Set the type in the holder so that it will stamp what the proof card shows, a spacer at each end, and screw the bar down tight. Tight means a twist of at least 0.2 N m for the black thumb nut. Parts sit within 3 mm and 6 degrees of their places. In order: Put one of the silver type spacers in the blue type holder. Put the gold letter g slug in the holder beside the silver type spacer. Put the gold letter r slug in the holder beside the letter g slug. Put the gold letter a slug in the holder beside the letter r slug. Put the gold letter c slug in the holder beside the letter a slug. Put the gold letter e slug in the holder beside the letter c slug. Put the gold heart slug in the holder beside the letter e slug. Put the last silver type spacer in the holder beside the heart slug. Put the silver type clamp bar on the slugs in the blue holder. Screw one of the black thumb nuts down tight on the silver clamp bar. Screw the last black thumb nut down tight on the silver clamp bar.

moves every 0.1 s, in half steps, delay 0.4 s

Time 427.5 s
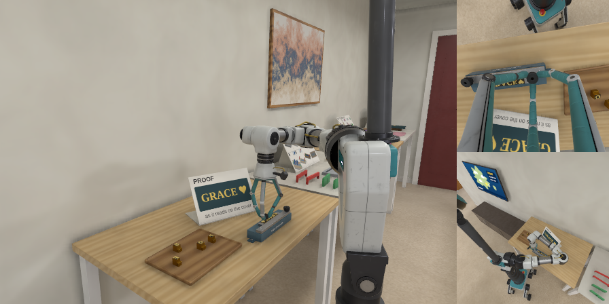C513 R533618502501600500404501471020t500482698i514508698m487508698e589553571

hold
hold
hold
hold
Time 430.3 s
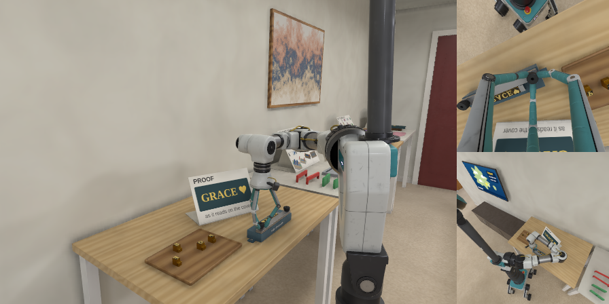C513 R530625500500600500401500513020t500483698i514508698m487508698e583558570

R501498494501642502500
R501498494501642502500e508496501
R501498494501642502500
R501498494498642501500
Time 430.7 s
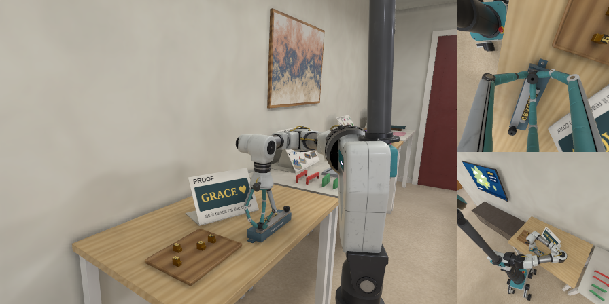C513 R531625500500600500442500581020t500483698i514508698m487508698e582558570

R499498496498642501500
R499498496500644500500
R499498496500644500500t500508498i490493497m509491497
R499498496501642502500e508496501
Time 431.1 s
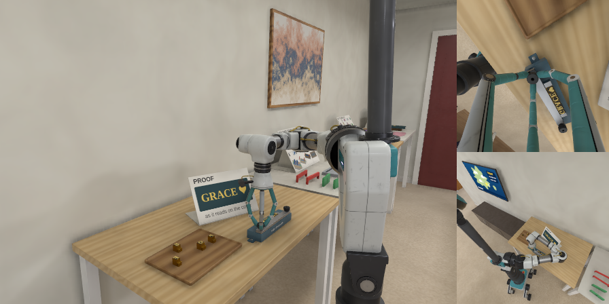C513 R531625500500600501520499598020t500483698i514508698m487508698e582558570

R499498496501642502500
R500498497501642502500
R499498498500642500500
R499498498500642500500
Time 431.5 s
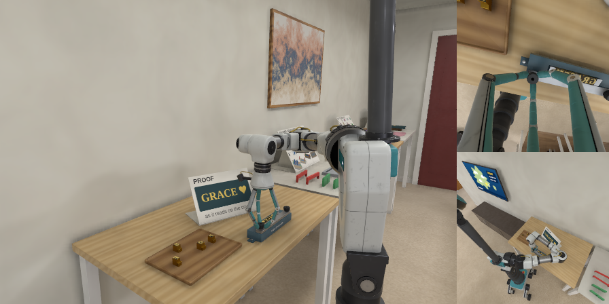C513 R531625500500600500586500552020t500483698i514508698m487508698e583559570

R500498497500642500500
R500498497500642500500e511496502
R502498499500644500500
R502498499500644500500
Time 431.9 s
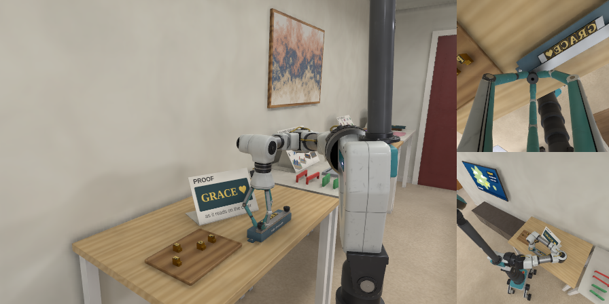C513 R531625499500600500596500473020t500483698i514508698m486508699e583559570

R502498499500642500500
R502498499500642500500
R502498499500634500500
R503498498500596500500
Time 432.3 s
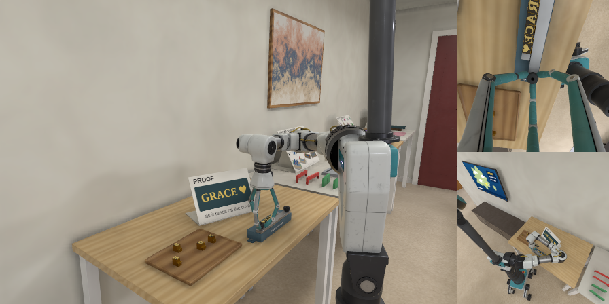C513 R531625499500600500545500411020t500483698i514508698m486508699e583559570

R503498498500552500500
hold
hold
hold
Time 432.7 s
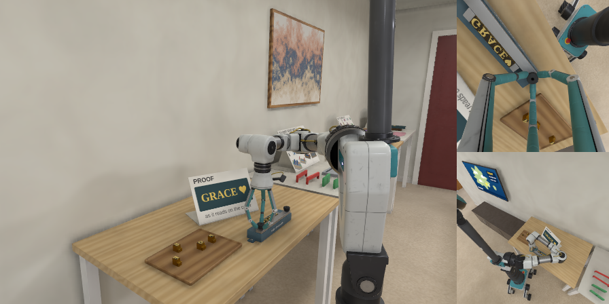C513 R530625499500600500468500405020t500483698i514508698m486508699e583560570

hold
Rt500504498i495496498m505496498
Rt500499500i500500501m500500501
Ri501500500m499500500
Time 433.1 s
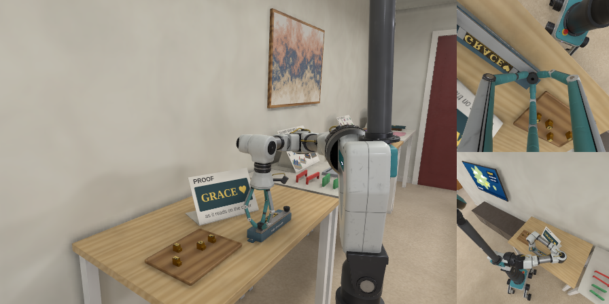C513 R530625499500600500454500411022t500482698i514509699m486509699e583560570

Rt500498501i501501500m499500500
Rt500498500i502501499m499500499
hold
Rm499500500
Rt500501500m499500500
R500498497500474500500e508490501
R500498497500428500500
R500498497500384500500t500499500i501500500m499501500
R500498497500360500500t500498501i502501501m498501500
R500498497500352500500t500498501i502501501
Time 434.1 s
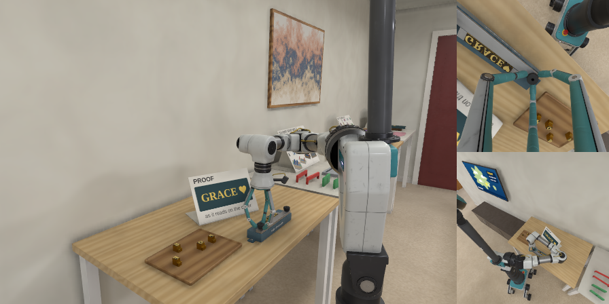C513 R531625499500600500455500411027t500480698i516510698m483510699e583560570

R500498497501350502500t500498501i502501501
R502498496501348502500t500499500e510490503
R502498496501348502500
R503496498502348499500
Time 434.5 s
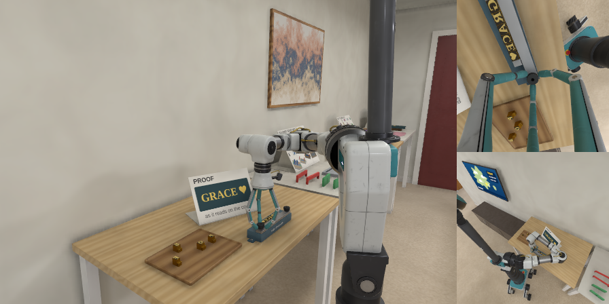C513 R531625500500600500517500401029t500479699i518511699m481511699e583560570

R502496499502348499500
R500498497500348500500
R500498497500350500500
R500498497500350500500e512488503
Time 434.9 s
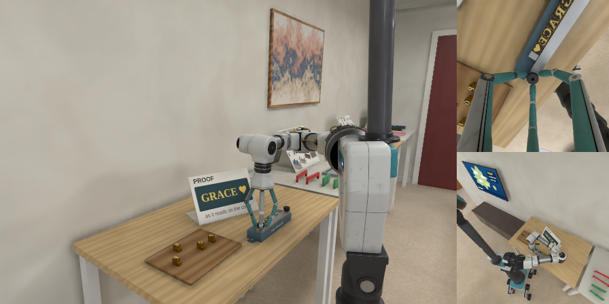C513 R531625499500600500587500450031t500478699i519511699m481511699e583559570

R500498497500348500500
R500496497500348500500
R503498498500348500500
R503498498500348500500
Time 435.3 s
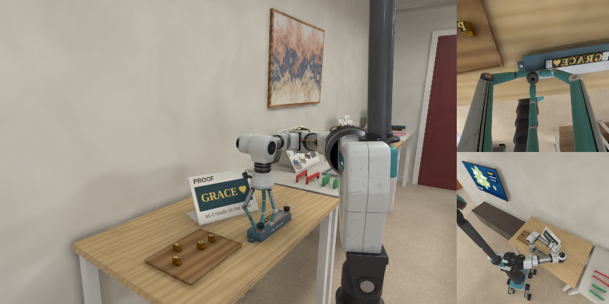C513 R531625500500600500594500535031t500478699i519511699m481511699e583559570

R502498496500348500500
R500498497500348500500
R500498497500348500500e512490503
R500498497500348500500
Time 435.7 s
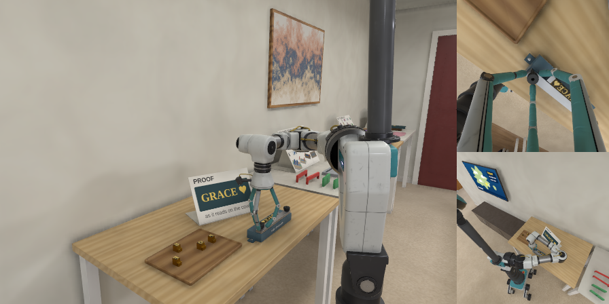C513 R531625500500600500533500594031t500478699i519511699m481511699e583558570

R502496496500348500500
R502496496500350500500
R500498497500350500500
R500498497500348500500t500505500i496497500m504498500
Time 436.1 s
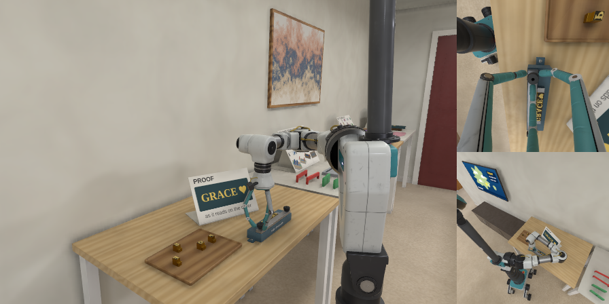C513 R531625500500600500448500586031t500478699i519511699m481511699e583558570

R500498497500348500500
R500498497502374499500t500505500i496498500e508490504
R500498497502422499500t500501500i499500500m500501500
R500496497500490500500t500504498i495497498m505497498
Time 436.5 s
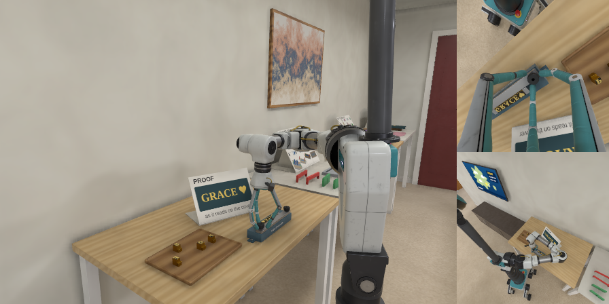C513 R531625500500600500401500516031t500478699i519511699m481511699e583557570

R502498496500560500500t500507497i491493496m510494496
R502498499501612502500t500504499i495495498m505497499
R503496498501638502500t500504499i494496498m505496499
R502496496500648500500t500505498i492496497m505494498
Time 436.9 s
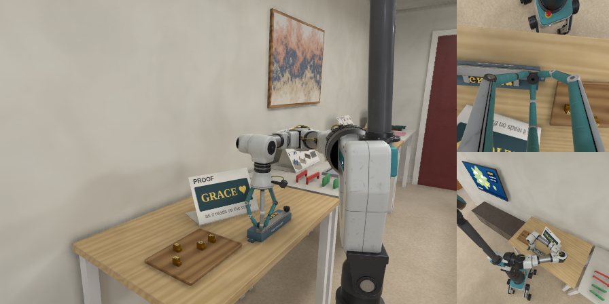C513 R531625500500600500412500453024t500483699i515510700m484510699e583557570

R502498496500650500500t500507498i490495497m507493497
R502498496500650500500t500508498i488494496m508492496
R502498496500650500500t500509498i487493496m509491496e512496503
R503498498500650500500t500509497i487493495m510491496
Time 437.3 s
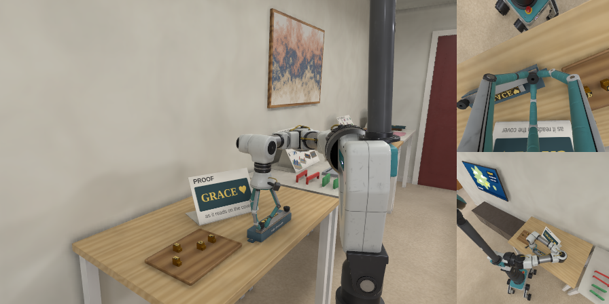C513 R531625500500600500401500511021t500483699i515508699m486510699e583557570

R503496498500652500500m510490496
R503496498500650500500
R502496496501650502500
R502498496501650502500
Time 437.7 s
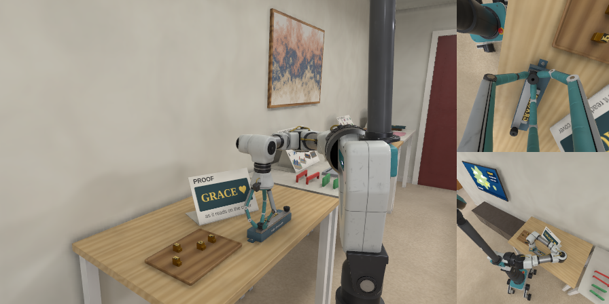C513 R531625500500600500444500583020t500484699i514509699m486509699e583558570

R502498496500650500500e512494503
R500496497500652500500
R500496497500652500500
R502498496500650500500
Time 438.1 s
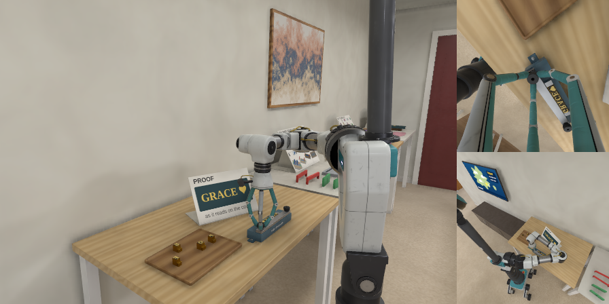C513 R531625500500600500527500596020t500484699i515508699m487509699e583558570

R502498496500650500500
R502496496500650500500
R500496497500650500500
R500496497500650500500e511494502
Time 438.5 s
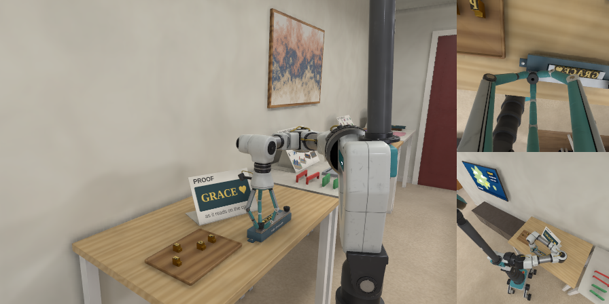C513 R531625500500600500591500541020t500484699i514508699m487509699e583558570

R500498497500650500500i487494496m509490496
R500498497500652500500
R500498497502652499500
R500496497502650499500
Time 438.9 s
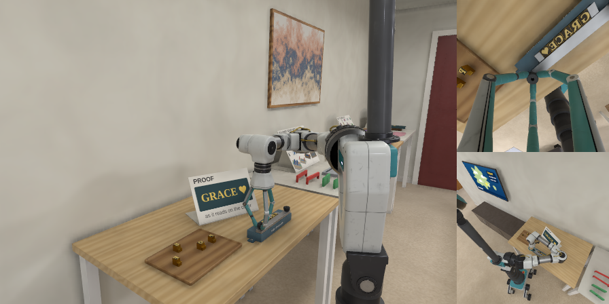C513 R531625500500600500590500457020t500483699i514508699m486508699e583559570

R500496497500650500500
R500496497501628502500t500505499i494496498m505495498e512494503
R502498499501588502500t500501500i499500500m500500501
R502498499500546500500t500499500i501500500m499500500
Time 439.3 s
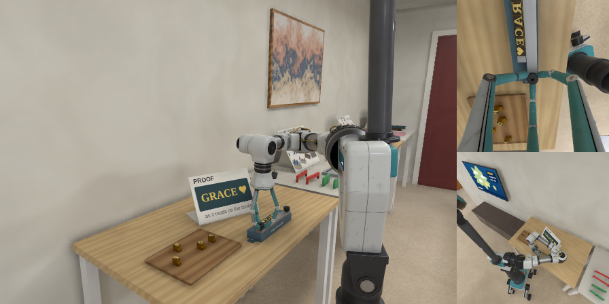C513 R531625499500600500525500403020t500483699i513508699m486508699e583559570

Rt500498500i501501500m499500500
R500498497500506500500t500498499i501501499m498500499
Rt500498500i501501500
Ri501501500m498500500
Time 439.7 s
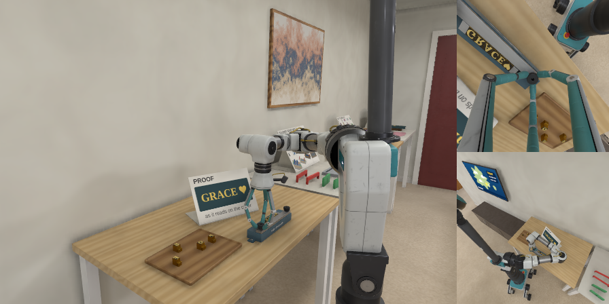C513 R531625499500600500459500409022t500483699i515509699m485509700e583560570

Ri502501500
R503498498500492500500t500499500i502501500m498501500
R503498498500452500500t500498500i502501500m499501500
R502498496500404500500
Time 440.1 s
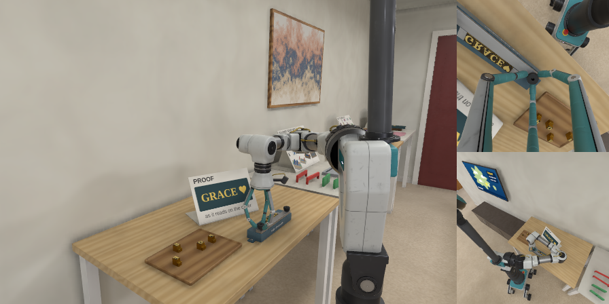C513 R531625500500600500454500411026t500480699i516510699m483509699e583560570

R500496497500368500500t500499501
R500496497500354500500
R500498497502350499500i501500500
R502498496502350499500e505490504
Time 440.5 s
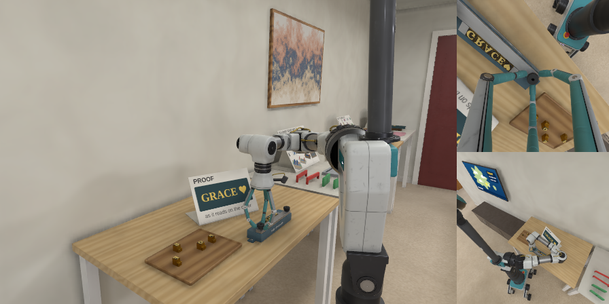C513 R531625500500600500467500405030t500478699i518511699m481510699e583560570

R500498497500348500500
R500498497500348500500
R503498498500348500500
R503498498500348500500
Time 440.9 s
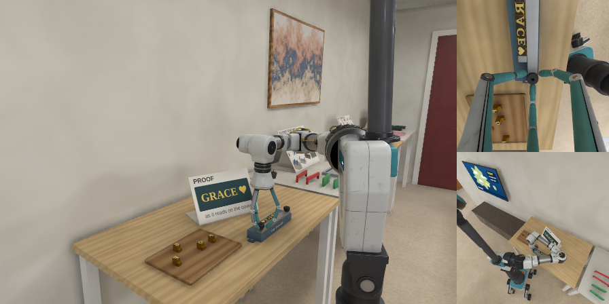C513 R531625500500600500548500412031t500478700i519511699m481511699e583560570

R500498497500348500500
R500498497500348500500
R500498497500348500500
R500498497500350500500e514490505
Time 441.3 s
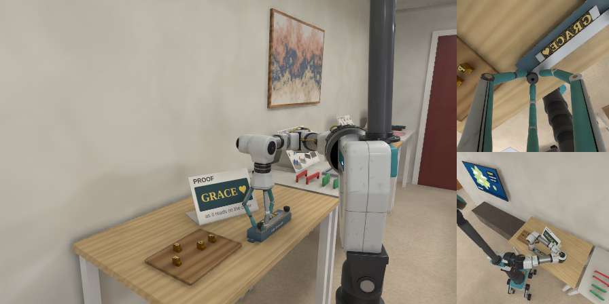C513 R531625500500600500598500481032t500478700i519511699m481511699e583559570

R502498496500350500500
R502496496500348500500
R502496496500348500500
R500498497500348500500
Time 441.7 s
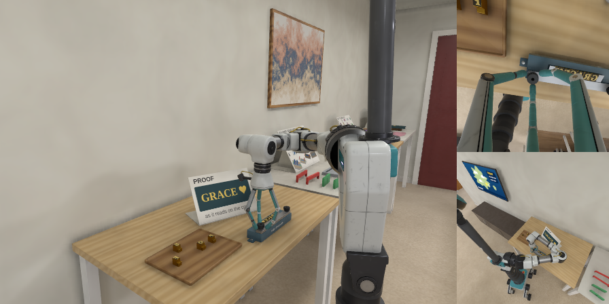C513 R531625500500600500577500563032t500478700i519511699m481511699e583559570

R502498499500348500500
R502498499500348500500e515490504
R502498499500348500500
R500498497500348500500
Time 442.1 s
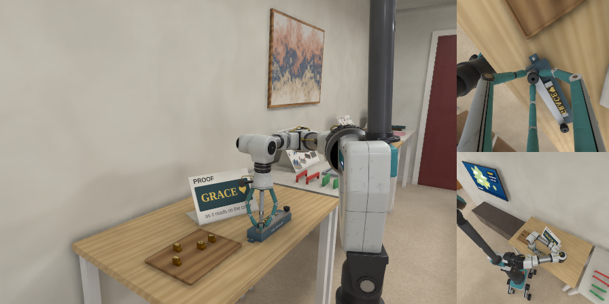C513 R531625499500600500501500600032t500478700i519511699m481511699e582558570

R500498497500348500500
R500498497500350500500t500503500i498499501m502499501
R502498496500350500500t500506500i496498501m503498501e507490500
R502498496500356500500i496498500m504498500
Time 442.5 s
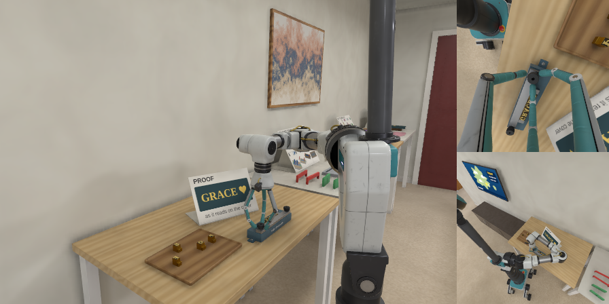C513 R531625500500600500424500564032t500478700i519511699m481511699e583558570

R500496497500396500500t500505500i495497500m505498500
R500496497500452500500t500504499i495497498m506497498
R500498497502528499500t500508497i490494496m511494496
R500498497502590499500t500509496i489492495m512493495
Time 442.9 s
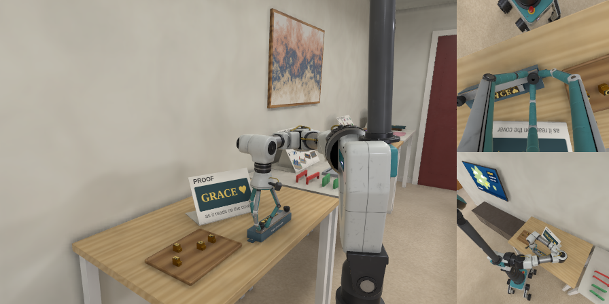C513 R531625500500600500401500483025t500482700i517510700m483509700e583557570

R500498497500628500500
R502496496501644502500t500509497i488494496m510491496
R502496496501648502500
R502496496500650500500t500511497i486494495m511490495e511496502
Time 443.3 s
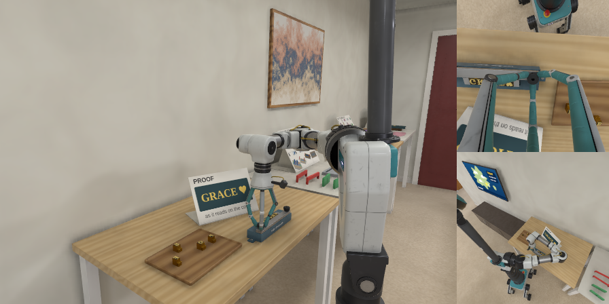C513 R531625500500600500407500463021t500484699i515509699m486509700e583557570

R502496496500650500500i487493495
R503496498500650500500t500510497
R502498496500650500500m511490495
R503498498500652500500
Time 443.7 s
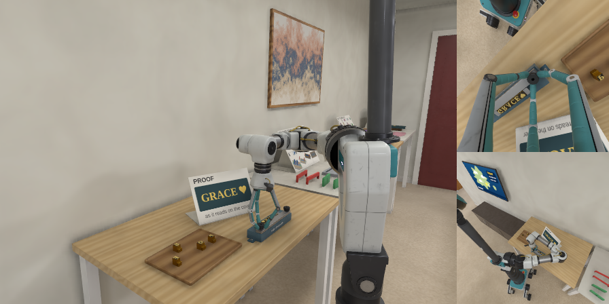C513 R531625500500600500409500542020t500484699i515508699m486509699e582558570

R503496498501652502500
R503496498501650502500e511494502
R502496496500650500500
R500496497500650500500i486493495m510489496
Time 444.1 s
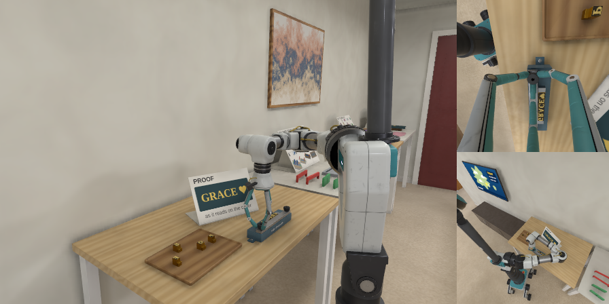C513 R531625500500600500474500596020t500484699i515508699m486509699e583558570

R500498497500650500500
R502498496500650500500
R502496496500650500500
R502496496500650500500e511494502
